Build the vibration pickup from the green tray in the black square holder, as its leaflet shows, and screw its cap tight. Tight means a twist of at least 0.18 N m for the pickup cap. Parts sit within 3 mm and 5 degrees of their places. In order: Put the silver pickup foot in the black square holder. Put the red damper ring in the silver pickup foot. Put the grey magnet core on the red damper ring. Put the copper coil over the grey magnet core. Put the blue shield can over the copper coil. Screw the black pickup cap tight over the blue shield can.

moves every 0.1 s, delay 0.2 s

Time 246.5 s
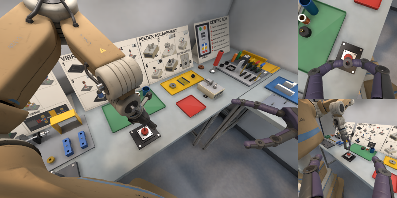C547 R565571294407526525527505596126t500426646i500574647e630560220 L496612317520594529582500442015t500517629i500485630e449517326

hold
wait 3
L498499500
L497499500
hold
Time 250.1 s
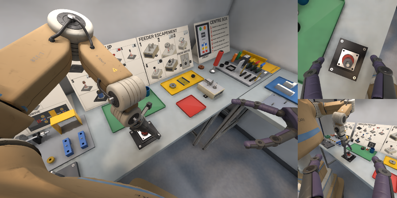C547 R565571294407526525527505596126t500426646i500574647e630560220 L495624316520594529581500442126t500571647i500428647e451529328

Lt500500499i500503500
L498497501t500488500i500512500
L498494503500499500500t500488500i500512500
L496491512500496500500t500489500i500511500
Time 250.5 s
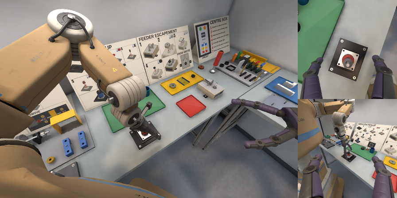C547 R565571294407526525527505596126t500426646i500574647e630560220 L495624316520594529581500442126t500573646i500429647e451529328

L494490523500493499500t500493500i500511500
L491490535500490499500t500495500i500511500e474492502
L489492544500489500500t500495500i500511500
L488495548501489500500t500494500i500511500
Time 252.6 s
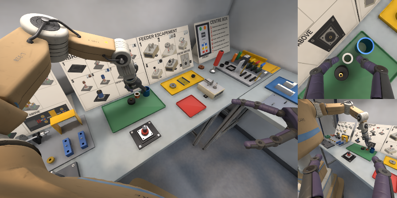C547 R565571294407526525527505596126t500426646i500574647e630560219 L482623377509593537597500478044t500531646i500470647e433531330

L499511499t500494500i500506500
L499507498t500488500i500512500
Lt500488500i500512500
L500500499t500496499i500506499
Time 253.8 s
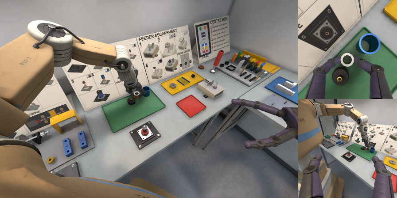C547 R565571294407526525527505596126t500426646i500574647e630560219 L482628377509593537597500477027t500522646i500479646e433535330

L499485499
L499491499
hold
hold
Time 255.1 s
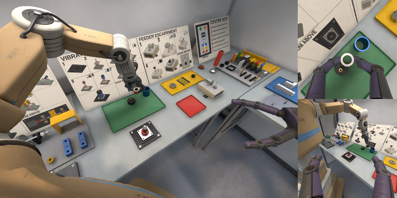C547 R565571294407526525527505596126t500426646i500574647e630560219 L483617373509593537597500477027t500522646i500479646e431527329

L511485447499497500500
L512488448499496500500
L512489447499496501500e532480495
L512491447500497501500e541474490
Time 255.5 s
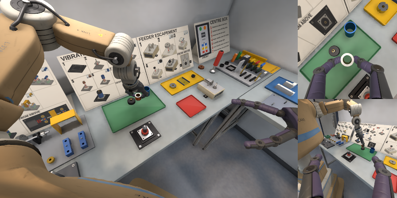C547 R565571294407526525527505596126t500426646i500574647e630560219 L487611354509592537597499478027t500522646i500479646e433522328

L511492445500499501500e545471485
L510495446499502501500e543478484
L509499451499504501500e539488486
L507503460499506500500e531497489
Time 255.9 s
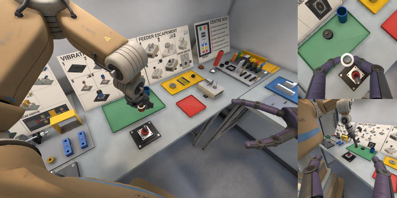C547 R565571294407526525527505596126t500426646i500574647e630560220 L492607332508592538598500481027t500522646i500479646e448512325

L504505474499505500500
L501505487499503500500
L499503495
L499501498
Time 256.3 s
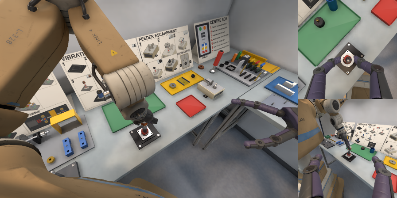C547 R565571294407526525527505596126t500426646i500574647e630560220 L495608316510592537597500474027t500522646i500479646e461509320

hold
hold
hold
hold
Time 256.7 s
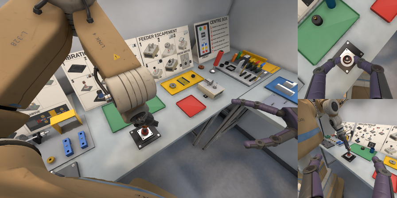C547 R565571294407526525527505596126t500426646i500574647e630560220 L495609315510593536596500473027t500522646i500479646e462510320

L498501499
L497503499
L497507499
L498510499
L499509499
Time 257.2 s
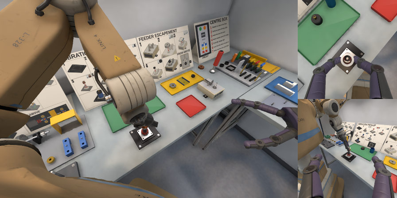C547 R565571294407526525527505596126t500426646i500574647e630560220 L495611315510593536596500473027t500522646i500479646e463511320

L499508499
L498509499
L498511499
L499512499
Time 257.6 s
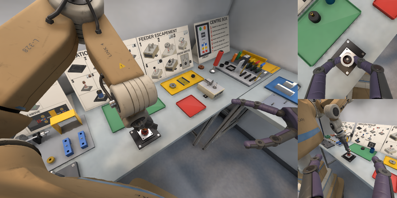C547 R565571294407526525527505596126t500426646i500574647e630560220 L495615315510593536596500473027t500522646i500479646e464515321

L499511500
L499507500
L499504499t500490497i500515496
L498502499t500497499i500505499
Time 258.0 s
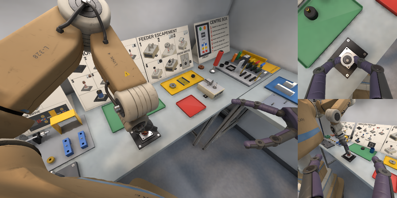C547 R565571294407526525527505596126t500426646i500574647e630560220 L495620315510593536596500473027t500522646i500479646e466519322

L498501499t500501500i500499500
Lt500503500i500497500
L499500499t500505500i500495500
Lt500509500i500492500
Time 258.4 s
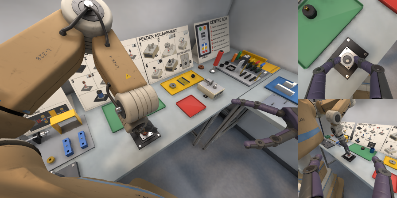C547 R565571294407526525527505596126t500426646i500574647e630560220 L495621315510593536596500473030t500523646i500477647e466521322

Lt500507500i500494500
Lt500503500
L499498500t500506500i500493500
L499495502
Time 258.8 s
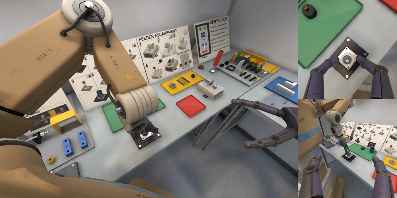C547 R565571294407526525527505596126t500426646i500574647e630560220 L495622315510593536596500473045t500532646i500470647e466521322

L500492509500498500500
L502491522500496500500
L504491535501496500500
L503491546
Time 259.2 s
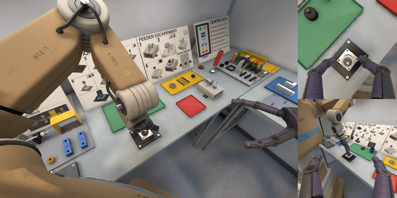C547 R565571294407526525527505596126t500426646i500574647e630560220 L495620318509593536597500475056t500537646i500464647e465520322

L502492551501501499500e468497509
L500492554501505499500
L498492554501508499500
L497493555501510499500
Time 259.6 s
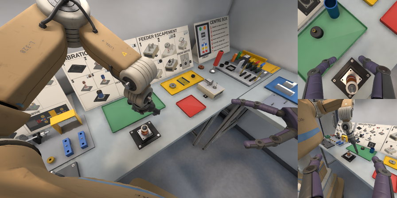C547 R565571294407526525527505596126t500426646i500574647e630561220 L497617337509592537597500476057t500537646i500464647e453519326

L496495554501511499500e474510505
L495497554501511499500e481515505
L494499553501508499500
L495501550501505499500e501518504
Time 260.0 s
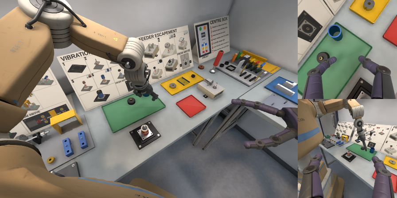C547 R565571294407526525527505596126t500426646i500574647e630560219 L497615360514592536593500463057t500537646i500464647e442520328

L496503543e507519503
L497504529e510515502
L499504513e509510501
L500501503501499500500
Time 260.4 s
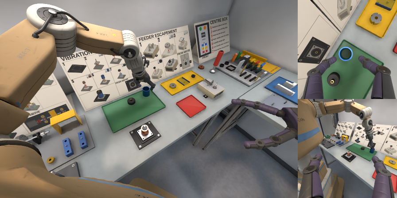C547 R565571294407526525527505596126t500426646i500574647e630560219 L495616380517592535590499457057t500537646i500464647e440527329

hold
hold
hold
hold
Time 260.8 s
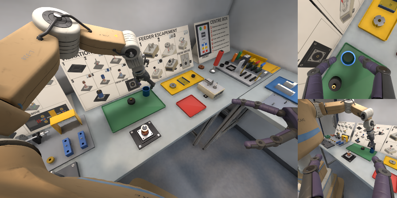C547 R565571294407526525527505596126t500426646i500574647e630560219 L495617382517592536591500458057t500537646i500464647e442528329

L500508499
L500517498
L500519498
L499513499t500494500i500506500
L499508499t500488500i500512500
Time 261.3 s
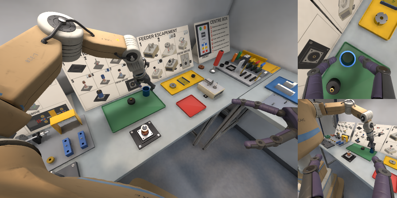C547 R565571294407526525527505596126t500426646i500574647e630560219 L495621382516592536591500458057t500537646i500464647e443531330

L499503499t500488500i500512500
L499501498t500497499i500505499
Lt500495498i500510497
Lt500488496i500520493
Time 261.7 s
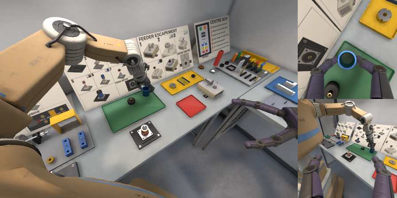C547 R565571294407526525527505596126t500426646i500574647e630560219 L496625382517592536591500458040t500528646i500471647e443533330

L499498499t500485495i500523492
L499496499
L499493499t500483495i500524492
L499488499
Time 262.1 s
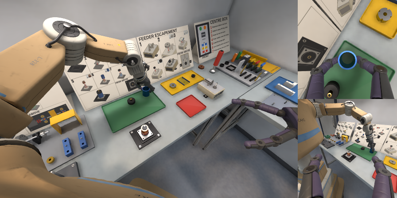C547 R565571294407526525527505596126t500426646i500574647e630560219 L496625382517592536591500458038t500528645i500473646e443534330

L499484499
L499483499
L499485499
L499490499
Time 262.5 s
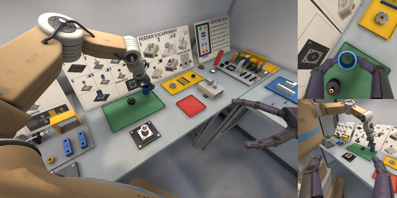C547 R565571294407526525527505596126t500426646i500574647e630560219 L496620382517592536591500458038t500527645i500473646e443531330

hold
hold
L499495499
L499492498
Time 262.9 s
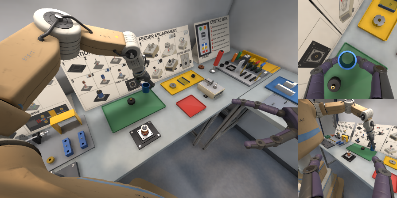C547 R565571294407526525527505596126t500426646i500574647e630560219 L496617382517592536591500458038t500527645i500473646e442529329

L499489495500501500500
L498488489
L498485476
L499483463
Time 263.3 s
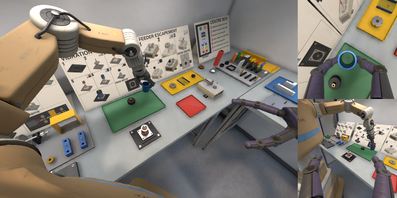C547 R565571294407526525527505596126t500426646i500574647e630560219 L496614381517592536590500457038t500527645i500473646e441527329

L499483452500497500500
L499484445500494500500
L500486443499492500500
L500487443499490501500
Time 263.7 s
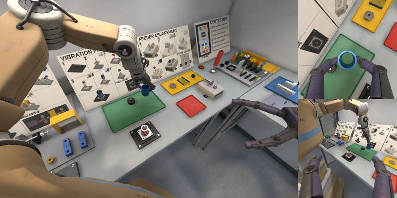C547 R565571294407526525527505596126t500426646i500574647e630560219 L495608365516592537591500459038t500527645i500473646e436522328

L500489443499489501500e525483494
L500491443499490500500e532475489
L500493442499493500500e537471484
L498495444499496501500e539473480
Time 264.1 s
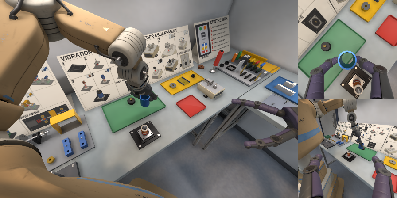C547 R565571294407526525527505596126t500426646i500574647e630560219 L495604342512592539596499472038t500527645i500473646e440516327

L497499447499499501500
L497503455499502501500
L498505471499503501500
L499505484499503501500
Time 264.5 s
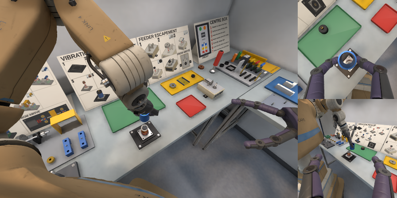C547 R565571294407526525527505596126t500426646i500574647e630560220 L495603321510592539597499476038t500527645i500473646e455505320

L499503494
hold
hold
hold
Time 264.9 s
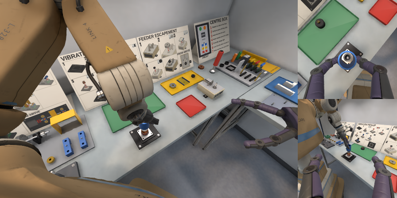C547 R565571294407526525527505596126t500426646i500574647e630560220 L495605315511592538596500473038t500527645i500473646e462505318

hold
L498502499
L498506499
L498510499
L498512499
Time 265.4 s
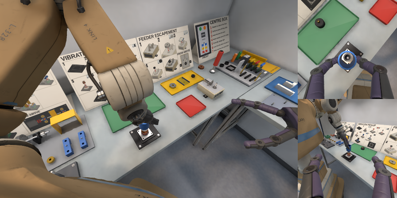C547 R565571294407526525527505596126t500426646i500574647e630560220 L495606315511592538596500473038t500527645i500473646e462506318

L498513499
L498514499
L499515499
L499516499
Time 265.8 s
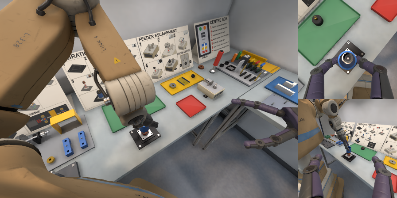C547 R565571294407526525527505596126t500426646i500574647e630560220 L495611315510592538596500473038t500527645i500473646e464510319

L499516499
L498514499
L498510499
L499506499t500488497i500518495
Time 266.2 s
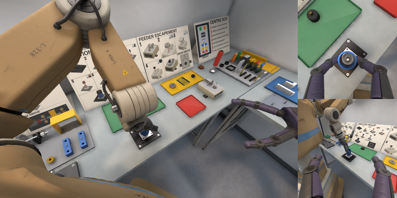C547 R565571294407526525527505596126t500426646i500574647e630560220 L495618315510592538596500473038t500527645i500473646e467517320

L498503499t500496499i500506499
L498501500t500501500i500499500
Lt500503500i500497500
Lt500504500i500495500
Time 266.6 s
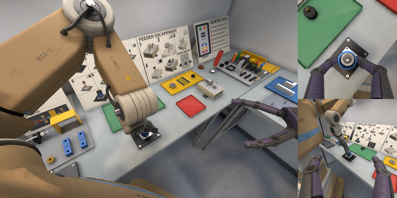C547 R565571294407526525527505596126t500426646i500574647e630560220 L495621315511592538596500473039t500528645i500472646e467520321

L499499499t500517500i500483500
Lt500517500
L499499499t500511500
hold
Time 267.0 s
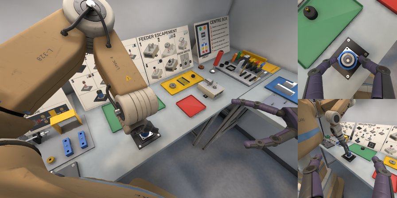C547 R565571294407526525527505596126t500426646i500574647e630560220 L495621315511592538596500473062t500540646i500462647e467521321

L498497500500498500500i500498500
L498493501499494500500
L498489504498488500500e495487499
L495486512496479500500
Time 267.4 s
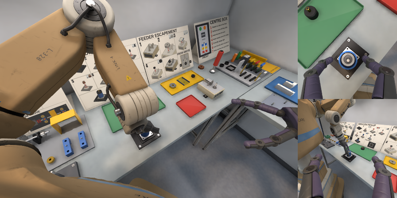C547 R565571294407526525527505596126t500426646i500574647e630560220 L494621315510592538597500475076t500547646i500454646e467521321

L491485522494468500500
L487488533492458499500
L484493540492451498500t500495500i500505500
L482497543492449496500
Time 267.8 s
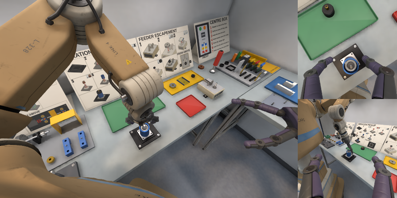C547 R565571294407526525527505596126t500426646i500574647e630560220 L492616322497594533599500511076t500547646i500454646e463515322

L482500544493449495500t500495500i500505500
L481502544494449493500t500495500i500505500
L480505545495449492500t500495500i500505500
L479506545497450491500t500498500
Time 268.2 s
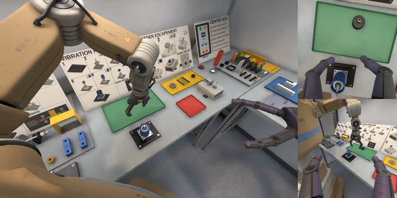C547 R565571294407526525527505596126t500426646i500574647e630560220 L485615340485598513566500575066t500541646i500459646e451518326

L479508544499451491500t500492499i500513498e486517505
L480510542500452491500t500498500i500503500
L483510535501459492500i500499500
L489507522502473495500t500503501i500495501
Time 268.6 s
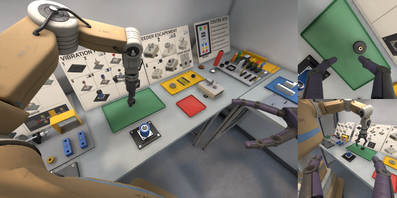C547 R565571294407526525527505596126t500426646i500574647e630560219 L477619358493600499499501600050t500534645i500468646e443525329

L494504511502486497500
L498501503502495499500
hold
L500499498
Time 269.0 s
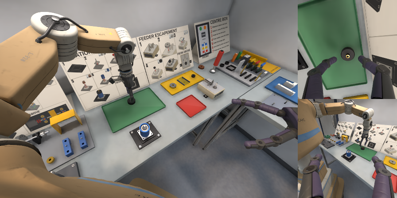C547 R565571294407526525527505596126t500426646i500574647e630560219 L474622367500600499465501594056t500537646i500464646e439531330

hold
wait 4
L500498498
hold
hold
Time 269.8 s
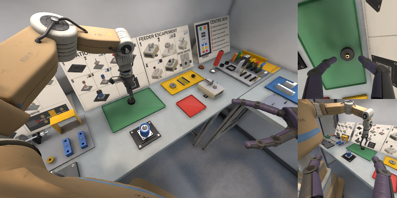C547 R565571294407526525527505596126t500426646i500574647e630560219 L474622367500600500465500594056t500537646i500464647e439531330

L499499498
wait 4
L499509499
L500519500
L500521500
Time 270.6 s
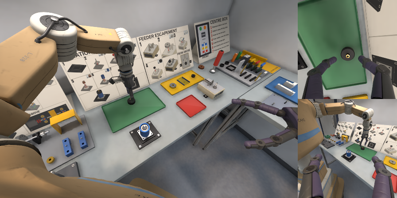C547 R565571294407526525527505596126t500426646i500574647e630560219 L474622366500600500465500594056t500537646i500464647e439531330

L500515499t500494500i500506500
L499509499t500488500i500512500
L499504499t500488500i500512500
Lt500496499i500506499
